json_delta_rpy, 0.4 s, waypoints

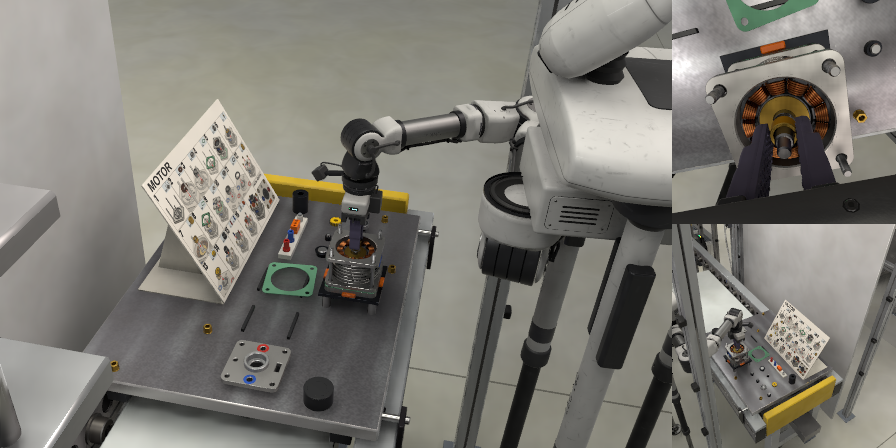R 511 -205 145, 0 0 -100, -9 -100 0, 21. Base. Camera 451 971 965, 7 -83 -56, -99 -11 3

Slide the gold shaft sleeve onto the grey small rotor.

{"arm": {"position": {"x": -0.4, "y": 0.0, "z": -9.8}, "rotation": {"roll": -0.1, "pitch": 0.2, "yaw": 0.0}, "grip": 0.00}, "base": {"forward": -0.2, "left": 0.0, "turn_left": 0.0}}
